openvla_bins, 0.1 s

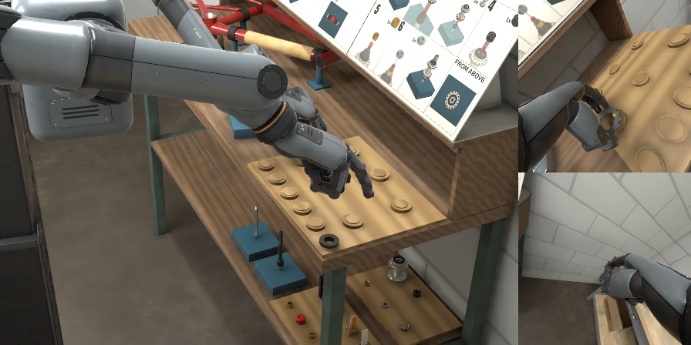R 96 36 1260, 9 83 55, 99 -1 -15, 0, tips 35 77 95, 30 110 121, 6 40 65, -13 38 60. L 91 -67 1970, 0 83 56, -100 3 -4, 54, tips 17 -11 124, 27 -81 125, 6 -81 125, -13 -41 59. Base. Camera 1094, 0 -83 -56

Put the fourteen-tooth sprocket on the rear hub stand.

128 128 128 128 128 128 0 128 128 128 128 128 128 128 128 128 128 128 128 127 126 128 128 130 129 104 128 128 128 128 128 128 128 128 128 128 128 128 128 128 128
